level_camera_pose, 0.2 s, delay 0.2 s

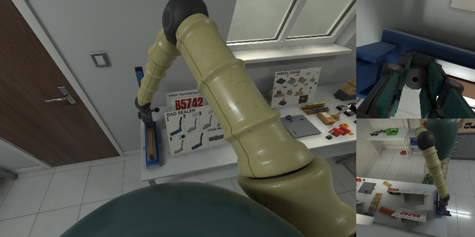R -198 740 589, -2 99 13, 15 13 -98, 24. Base. Head -8 49. Camera 848, 0 76 65, 100 0 0
R451685397498599513515513402024 B500500500 E500500

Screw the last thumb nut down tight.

R451685397498599513526513404036 E499499
